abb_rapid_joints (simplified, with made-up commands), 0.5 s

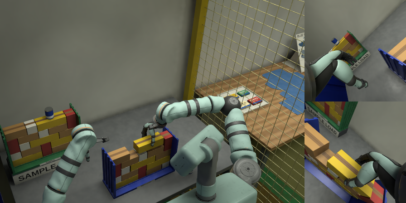R joints 117 57 -81 109 116 -88 107, 490 -44 213, -21 15 -97, 98 4 -21, 46, tips 13 9 105, 18 68 105, 4 68 106. L joints 70 68 -13 115 122 -134 99, 498 259 276, 0 -8 -100, -100 1 0, 62, tips 13 -2 105, 18 -76 106, 3 -76 105. Torso joints 198. Base. Camera -393 556 1188, 67 -46 -58, -53 -84 5
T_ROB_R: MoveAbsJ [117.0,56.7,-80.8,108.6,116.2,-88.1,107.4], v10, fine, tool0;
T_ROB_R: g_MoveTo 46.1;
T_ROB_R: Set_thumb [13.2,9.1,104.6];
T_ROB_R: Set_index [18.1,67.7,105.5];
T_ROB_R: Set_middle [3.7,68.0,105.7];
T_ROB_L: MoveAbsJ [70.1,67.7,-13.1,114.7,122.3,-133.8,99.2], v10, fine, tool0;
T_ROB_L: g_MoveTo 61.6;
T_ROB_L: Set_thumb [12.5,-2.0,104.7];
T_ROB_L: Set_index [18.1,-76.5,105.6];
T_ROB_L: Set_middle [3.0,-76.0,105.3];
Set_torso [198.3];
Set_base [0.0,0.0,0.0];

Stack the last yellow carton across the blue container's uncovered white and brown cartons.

T_ROB_R: MoveAbsJ [115.7,58.0,-80.9,110.5,113.6,-87.0,107.6], v30, fine, tool0;
T_ROB_R: g_MoveTo 31.4;
T_ROB_R: Set_thumb [14.0,26.6,102.6];
T_ROB_R: Set_index [17.7,57.1,104.3];
T_ROB_R: Set_middle [3.8,60.5,104.4];
T_ROB_L: MoveAbsJ [70.1,67.7,-13.0,114.7,122.3,-133.8,99.2], v10, fine, tool0;
T_ROB_L: g_MoveTo 61.8;
T_ROB_L: Set_thumb [12.6,-2.1,104.8];
T_ROB_L: Set_index [18.0,-77.0,105.5];
T_ROB_L: Set_middle [3.0,-76.2,105.3];
